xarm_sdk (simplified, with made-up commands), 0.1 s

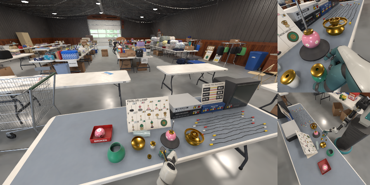R 432 -400 790, 73 0 -68, 0 -100 0, 48, tips 15 4 124, 15 90 125, 6 44 74, -10 40 66, -22 39 59. Base. Camera 79 -40 1530, 81 -35 -47, -40 -92 0
arm.set_servo_cartesian([432.3, -400.0, 790.2, 179.9, -46.9, -0.1])
arm.set_gripper_position(427)
arm.move_thumb(15.5, 3.5, 124.5)
arm.move_index(14.8, 89.9, 125.5)
arm.move_middle(6.3, 43.6, 74.0)
arm.move_ring(-9.7, 40.5, 66.1)
arm.move_little(-21.7, 39.3, 59.1)
base.move(0.0, 0.0, 0.0)

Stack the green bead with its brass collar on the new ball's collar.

arm.set_servo_cartesian([445.7, -400.1, 767.7, 179.9, -46.8, -0.1])
arm.set_gripper_position(432)
arm.move_thumb(15.5, 3.6, 124.5)
arm.move_index(14.9, 90.0, 125.4)
arm.move_middle(6.4, 43.6, 73.3)
arm.move_ring(-9.7, 40.5, 66.2)
arm.move_little(-21.4, 39.4, 59.0)
base.move(0.1, 0.0, 0.0)
